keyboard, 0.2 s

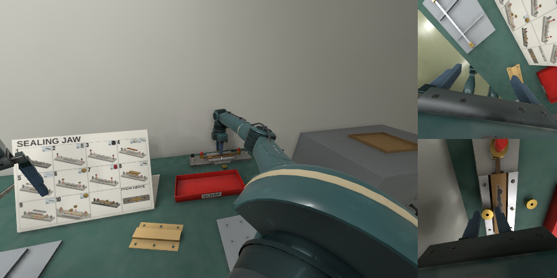R 61 432 685, 1 100 0, 31 -1 -95, 32. L -378 223 156, 0 100 0, 63 0 78, 110. Base. Head -51 28. Camera 1310, 0 47 88, 100 0 0

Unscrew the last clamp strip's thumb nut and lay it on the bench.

R> e1 x14
